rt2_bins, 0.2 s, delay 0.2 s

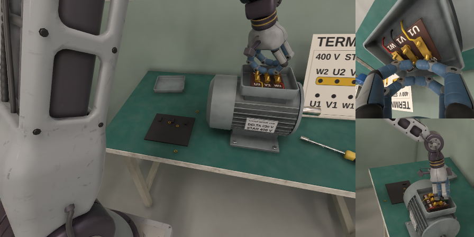R 851 -338 232, 16 -34 -93, 54 82 -21, 5, tips 19 -11 131, 18 10 131, -18 7 130, -18 -6 130. Base. Camera 275 -215 535, 70 23 -68, 25 -96 -7

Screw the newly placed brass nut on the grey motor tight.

0 126 126 128 128 128 101 255 128 128 128 128 128 128 128 128 128 128 128 128 128 128 128
